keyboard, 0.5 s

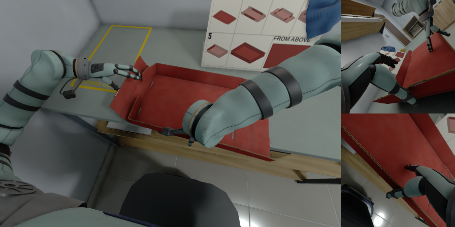R 51 431 124, -10 93 -36, 25 38 89, 81, tips 18 25 107, 21 117 86, 3 130 84. L -167 345 301, 51 86 7, -85 51 -12, 81, tips 13 11 103, 18 -90 104, 3 -89 106. Base. Head 12 48. Camera 1237, -5 89 46, 100 5 0

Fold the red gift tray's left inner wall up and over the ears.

R> x17 thumb 0 5 -2 middle 0 -3 2
